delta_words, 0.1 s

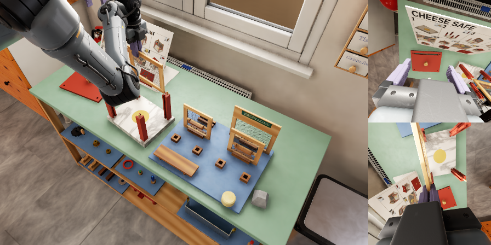R -185 660 869, 0 100 0, -65 0 -76, 7. L -393 637 1173, 0 100 0, 84 0 -55, 94. Base. Camera 978, 0 79 62, 100 0 0

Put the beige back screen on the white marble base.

R right 1 down 4 away 1 close 7 L right 0 B500500500
